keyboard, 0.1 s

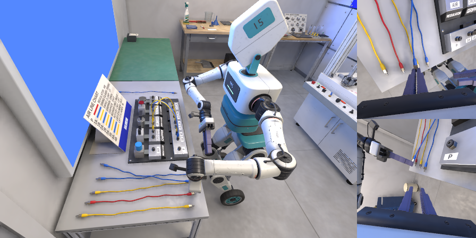R 197 737 603, 6 49 -87, -13 87 48, 25. L 120 763 445, 13 93 34, 5 -35 94, 4. Base. Camera 816, 4 65 76, 100 -6 0

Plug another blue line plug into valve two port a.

R> d1 f4 s9 L> d16 f2 s10 i4 e3 j3 x4
